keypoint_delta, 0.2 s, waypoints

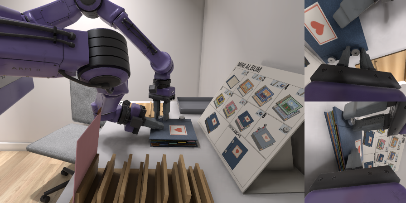R 27 306 676, 92 37 16, 36 -93 6, 0. L 37 300 762, -1 100 0, -82 0 57, 32. Base. Camera 348, 0 30 95, 100 0 0

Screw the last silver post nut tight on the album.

R501501500499500501499501501 L499500500493500472512500529 B500500500
